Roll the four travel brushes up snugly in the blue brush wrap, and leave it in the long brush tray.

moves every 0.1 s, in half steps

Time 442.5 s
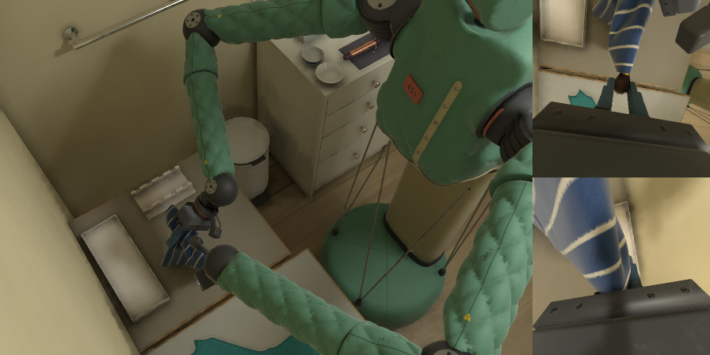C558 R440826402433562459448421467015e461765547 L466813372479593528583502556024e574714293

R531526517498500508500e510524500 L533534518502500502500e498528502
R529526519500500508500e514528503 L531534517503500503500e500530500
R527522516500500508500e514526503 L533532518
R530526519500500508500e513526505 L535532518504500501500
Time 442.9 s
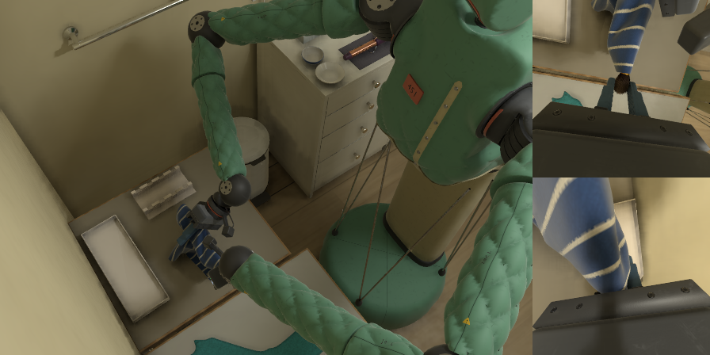C558 R445832406429557458453418468015e464770550 L473821376477593530583502556024e575718292

R530522519500500508500e512522503 L533530516
R530522519500500508500e510520502 L533532518503500503500
R531524517500500508500 L532534520503500503500
R531526517503500507500 L532536520503500503500
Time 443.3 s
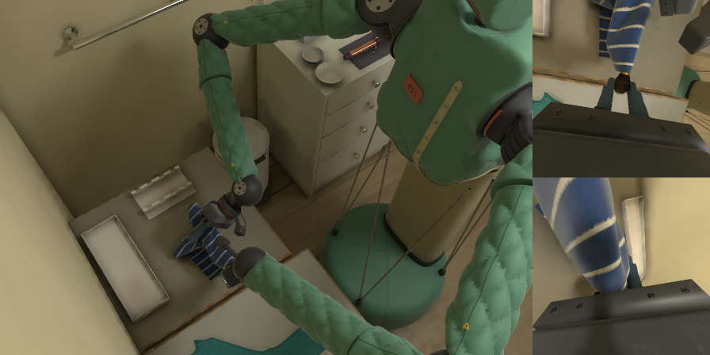C558 R452838410426553458458415468015e467774552 L479829380476592532583502556024e577723291

R529524517503500507500 L532538520505500503500
R529524519502500509500 L532542520505500503500
R527524518502500509500 L530540519505500503500
R529522519503500507500 L532538522507500504500e506538501
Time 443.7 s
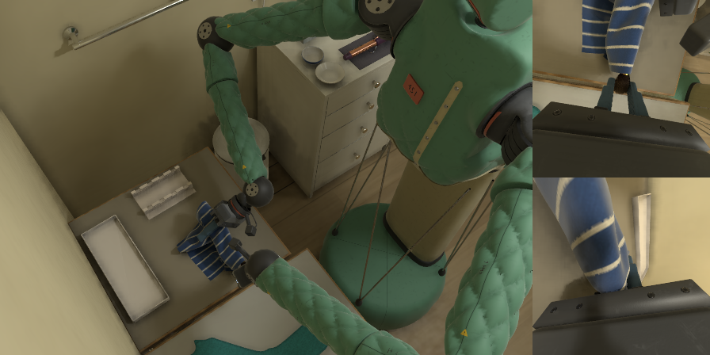C558 R457844414423549459463414466015e469778554 L486838385474590536583501556024e579731290

R530520519503500505500 L532534524507500506500e506534501
R534518520503500503500 L533528524505500505500
R534514520503500503500 L534522522505500503500
R533508518e504506501 L532518520505500503500
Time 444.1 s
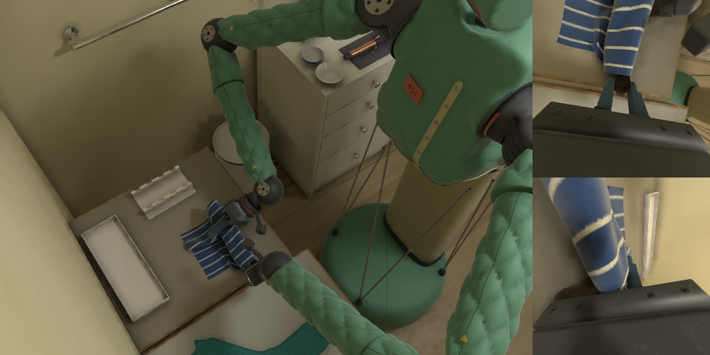C558 R464849418422548460465413464015e472781556 L492845389471587540583502556024e582737289

R529504517 L529514519503500503500
R524502514 L523510516503500503500
R518502510502500500500 L518506512
R511500505
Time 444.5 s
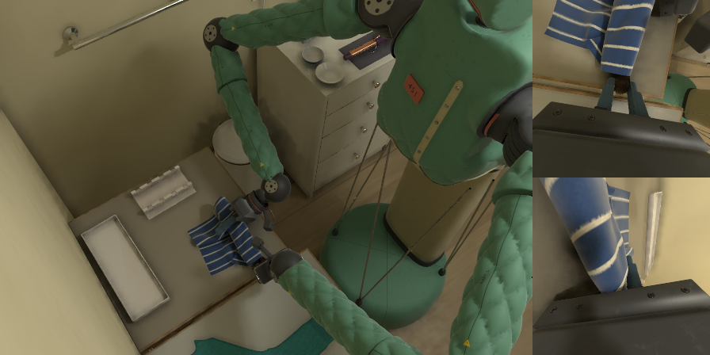C558 R469850421422548460466413463015e473782557 L497848393470586542583502556024e585742289

hold
L504498501
hold
hold
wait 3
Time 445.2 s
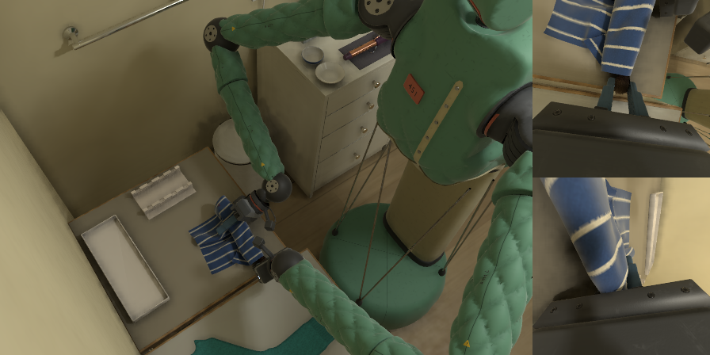C558 R469850422422548460466414463015e473782557 L497848393470586542583502556024e585742289

hold
L502502500
L502504502
L502506502
L502506500500500500513
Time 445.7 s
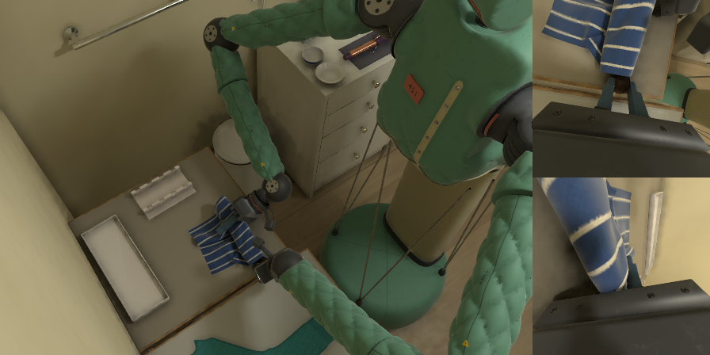C558 R469850422422548460466414463015e473782557 L497849393470586542583502556024e585743289

hold
hold
hold
L502496498
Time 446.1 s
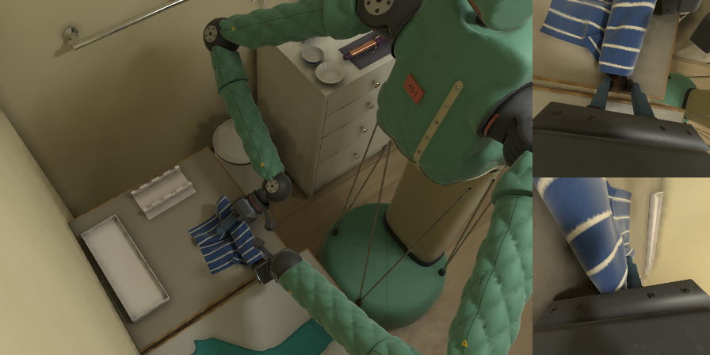C558 R469850422422548460466414463015e473782557 L497850393470586542583501556037e584743289

L505490495
L509480490
L511470486
L511466488e504472493
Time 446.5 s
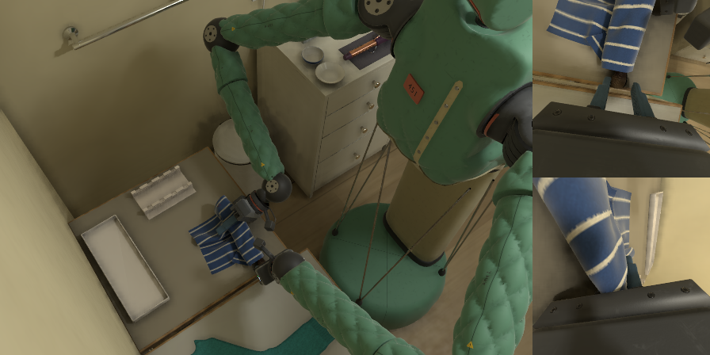C558 R469850422422548460466414463015e473782557 L498846391470586542583502556037e587741288

L501464488497500497500
L487464487493500496500
L468468487491500494500
L453472483489500493497
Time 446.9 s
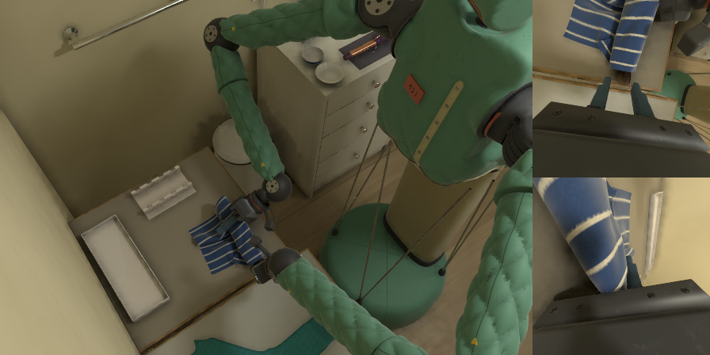C558 R469850422422548460466414463015e473782557 L495839388472588538583502556037e584733288

L445476481487500493500
L445482481488500491500e447472527
L452492487488500491500e443480532
L454498494485500493500e440488538
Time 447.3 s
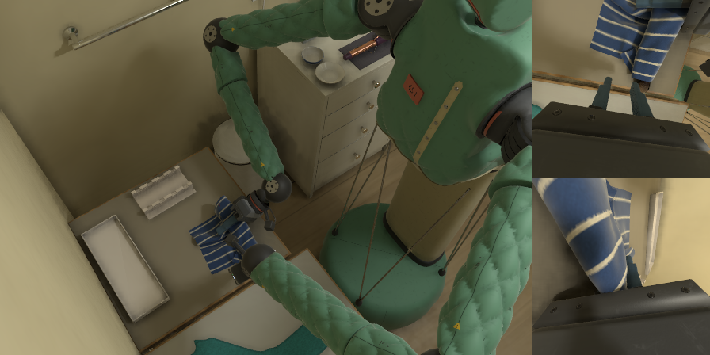C558 R469850422422548460466414463015e473783557 L482836385478593530583501556034e573727293

L455504500483500492500e437494543
L454508506484500490500e431496550
L450514511484500490503
L450518513486500491500
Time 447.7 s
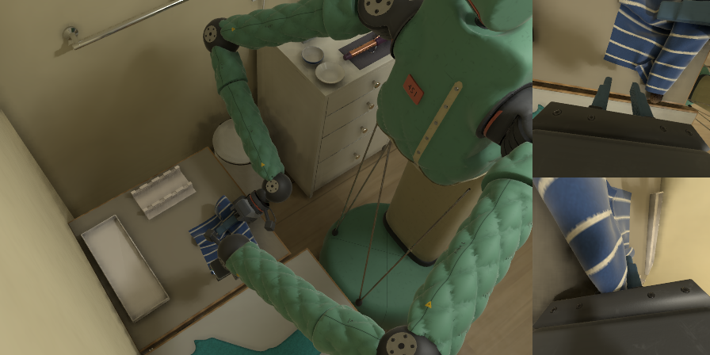C558 R469850422422548460466414463015e473783557 L471838386485597519583502556034e559725303

L460516513487500493500
R504496499 L473514512491500496497
L488508506
hold
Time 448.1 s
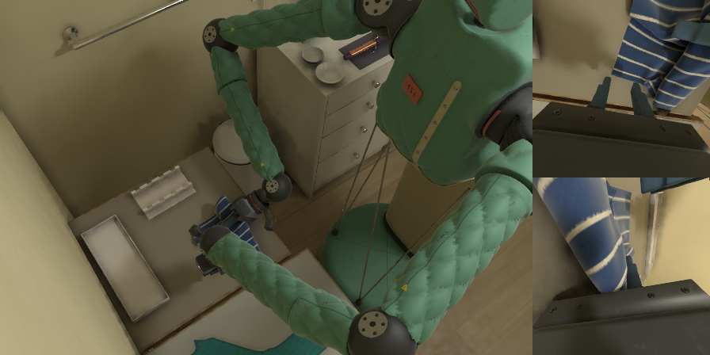C558 R469850422422548460466414463015e473783557 L464841389489599513583502555037e551726311

hold
L502496498
hold
hold
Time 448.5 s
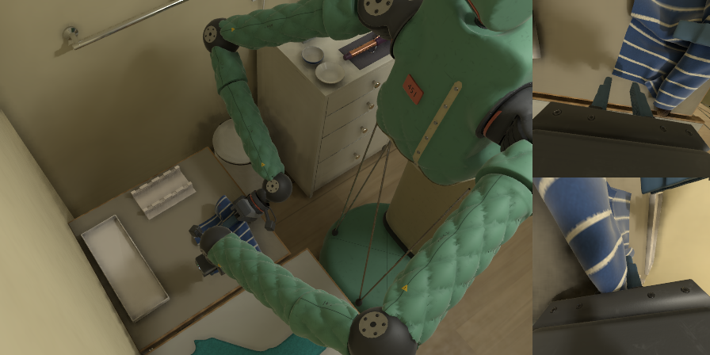C558 R469850422422548460466414463015e473783557 L464841389489599512583503556034e551726311

hold
L502496500500500500503
hold
hold
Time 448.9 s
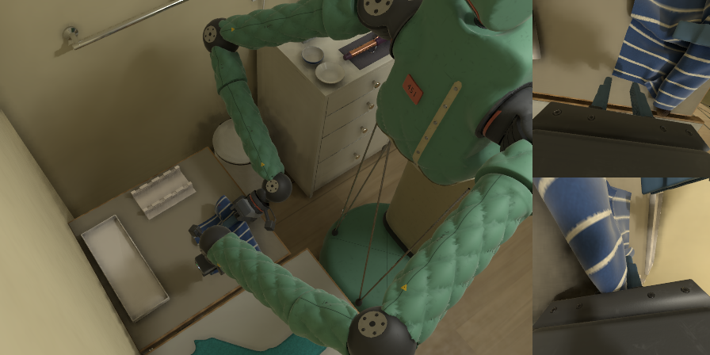C558 R469850422422548460466414463015e473783557 L464841389489599512583502556034e551726311

hold
L504498499500500500497
L505496497
hold
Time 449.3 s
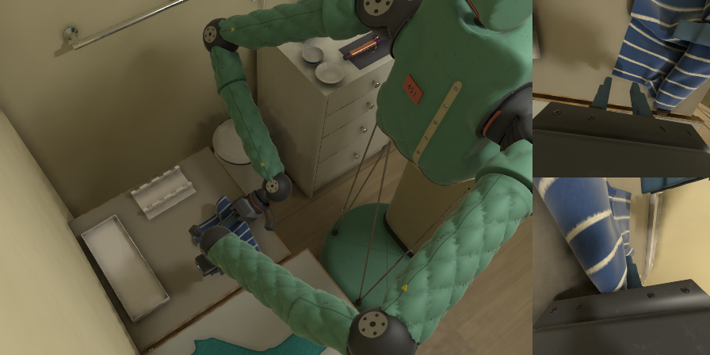C558 R469850422422548460466414463015e473783557 L464841389489599512583502556034e551726311

hold
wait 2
L502498500500500500503
hold
hold
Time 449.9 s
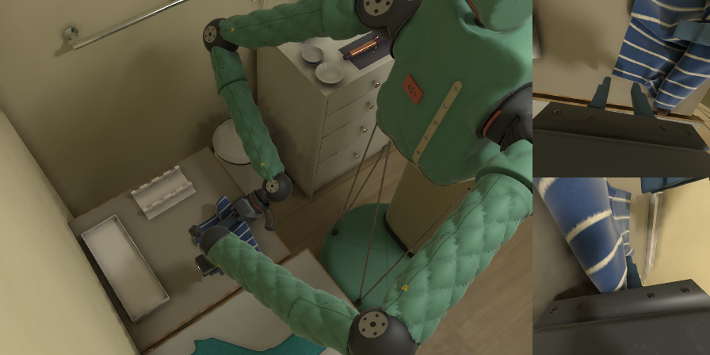C558 R469850422422548460466414463015e473783557 L464841389489599513583502556037e551726311

L504496499500500502497
hold
hold
L502498500
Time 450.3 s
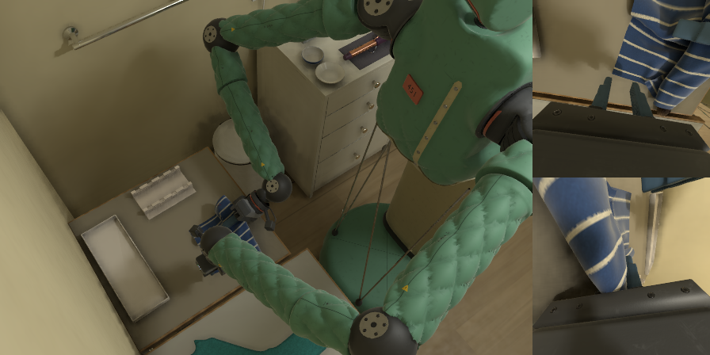C558 R469850422422548460466414463015e473783557 L464841389488599512583503556034e551726310

hold
hold
L502500502498500498497
L501502506497500497500
L500506510493500496500
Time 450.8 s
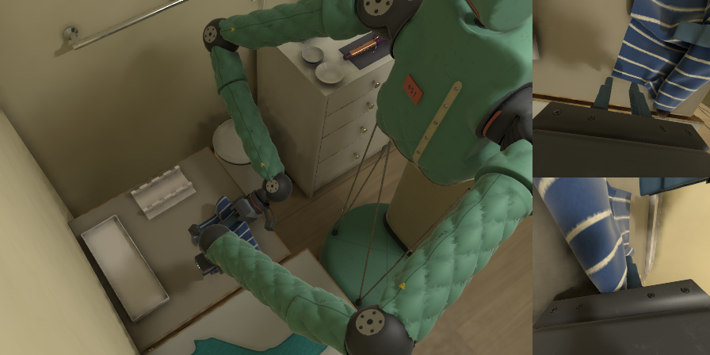C558 R469850422422548460466414463015e473783557 L464842390490599510583502556031e550726312

L499508514493500496497
L497510514493500496500
L498512510491500496497e470508534
L499514512491500496500e469508536
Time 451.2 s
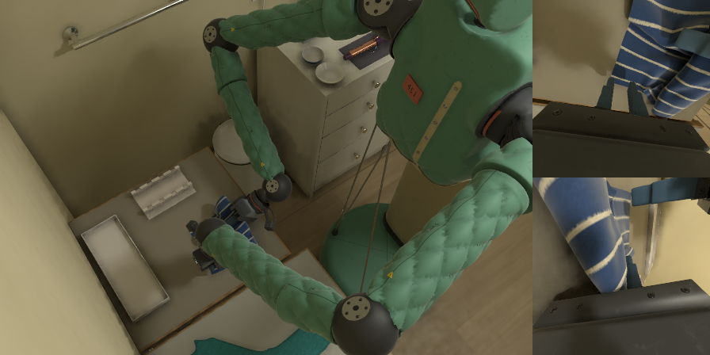C558 R469850422422548460466414463015e473783557 L463845393493600504583503555025e545727317

L500514510493500496497
L501512506495500497500
L502508502497500497497
hold
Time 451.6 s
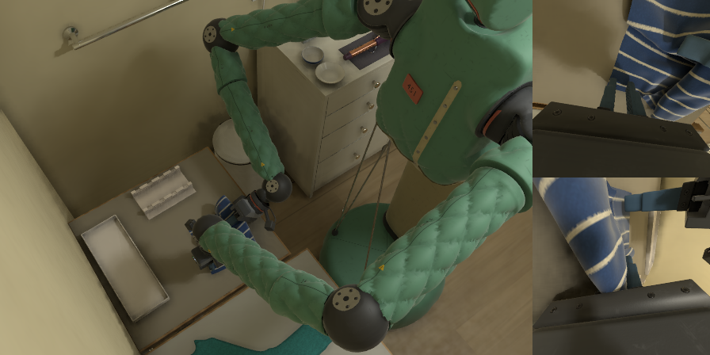C558 R469850422422548460466414463015e473783557 L462848394496600501583503555019e541728321

L502498500500500500497
hold
L502496500500500500497
hold
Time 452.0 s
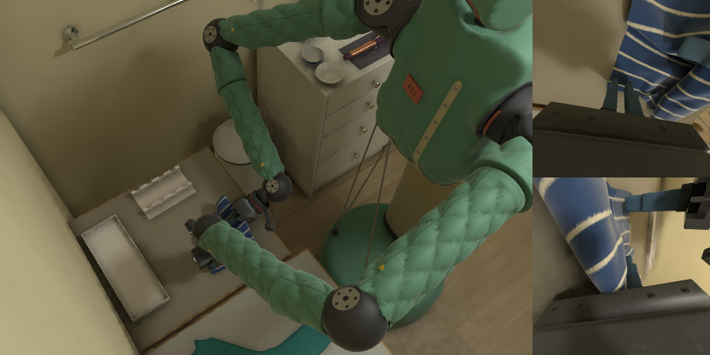C558 R469850422422548460466414463015e473783557 L462848394496600501583503555013e541728322

L502498500500500500497
L502500498
L504502499500500500497
L504504499
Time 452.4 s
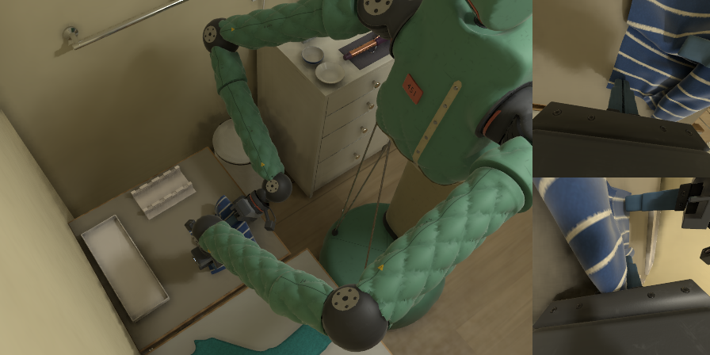C558 R469850422422548460466414463015e473783557 L462849394496600501583503555001e541728322

L504506501500500502497
L502508500
L502508500
hold
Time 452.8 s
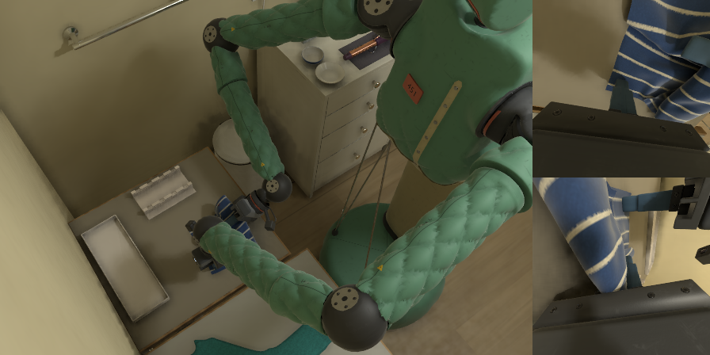C558 R469850422422548460466414463015e473783557 L462850394496600500583503555000e541729322

L502496498
hold
L502498500
L504498501
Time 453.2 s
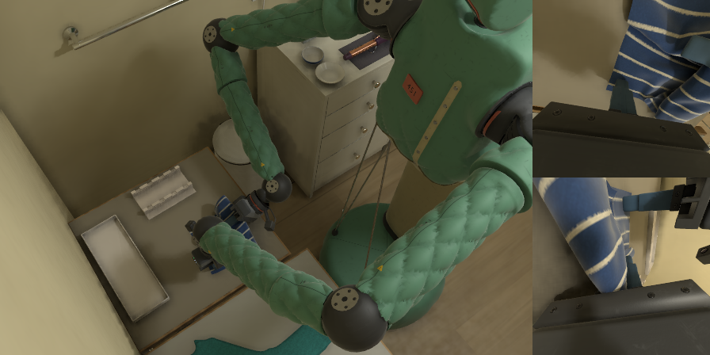C558 R469850422422548460466414463015e473783557 L462850394496600500583503555000e541729322

hold
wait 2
L506500499500500498500
L506502499
hold
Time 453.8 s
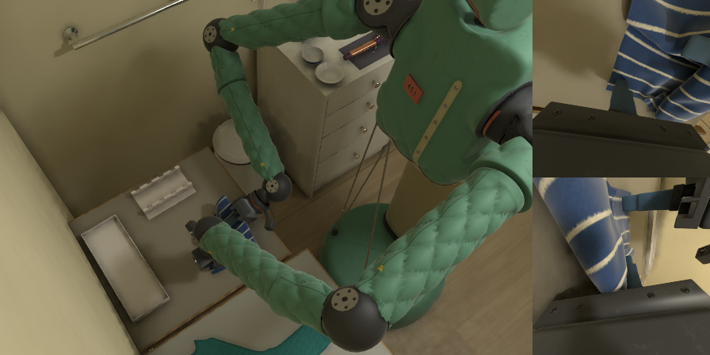C558 R469850422422548460466414463015e473783557 L462850394496600501583503555000e541730322

L507502497500498500500
L507502495
L508502492500498500500
L509502488500496500500
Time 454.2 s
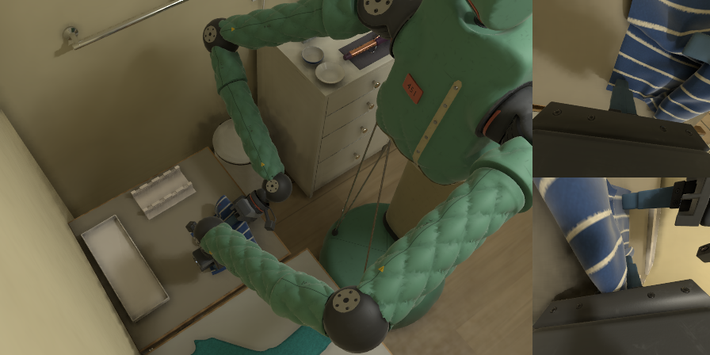C558 R469850422422548460466414463015e473783557 L463850393496600501583503556000e542730321

L508502483500494498500
L508502481500494498500
L509502479500494500500
L511502480500494500500
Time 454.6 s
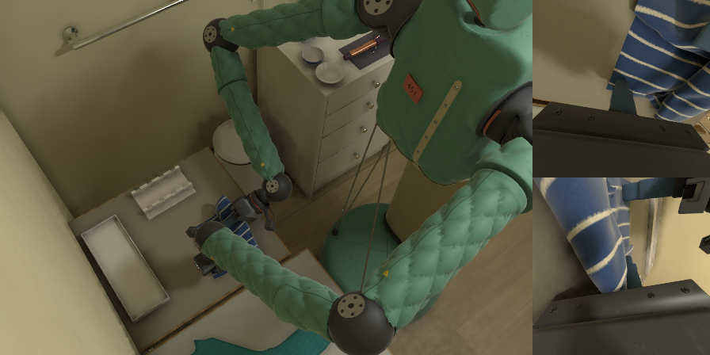C558 R469850422422548460466414463015e473783557 L464850390496600501580502560000e544730319

L511502480498494500500
L511502480498494500500
L509502479500494500500
L508502481500494500500
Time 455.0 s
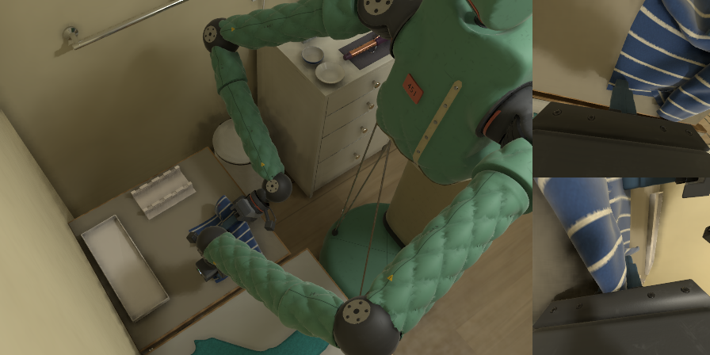C558 R469850422422548460466414463015e473783557 L465850386496600501577502563000e546730317

L510502482500494500500
L510502484498496500500
L508502483498496500500
L507502485500496500500
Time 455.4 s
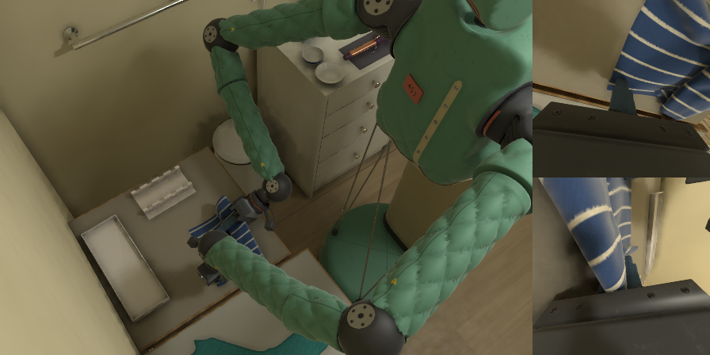C558 R469850422422548460466414463015e473783557 L467850384496600501575502566000e547729315

L507502489500496500500
hold
hold
hold
hold
